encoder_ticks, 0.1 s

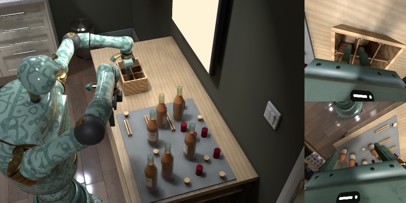R joints 135 5 -96 98 159 -101 119, 346 45 1180, 0 0 -100, 0 100 0, 110. L joints 72 89 -77 84 119 -94 38, 375 609 940, 0 0 -100, -26 96 0, 24. Torso joints 333. Base. Camera 499 -907 2161, 1 72 -69, 100 -2 -1
3585,2110,955,3162,3851,900,3406,110,2869,3064,1177,3007,3399,978,2485,24,333,0,0,2048

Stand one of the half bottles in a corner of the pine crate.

3584,2111,955,3162,3851,900,3406,110,2903,3061,1220,3062,3421,899,2578,24,333,0,0,2048
